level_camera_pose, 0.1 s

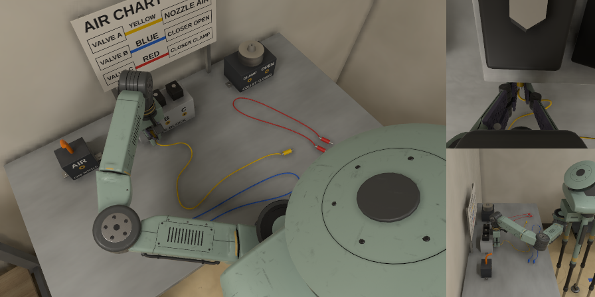R -214 862 542, 1 100 -1, 81 0 59, 12. Base. Camera 1779, 1 87 50, 100 -1 0
R447715386501600499581500559012 B500500500

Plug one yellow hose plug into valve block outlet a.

R445715388500600500581500559007
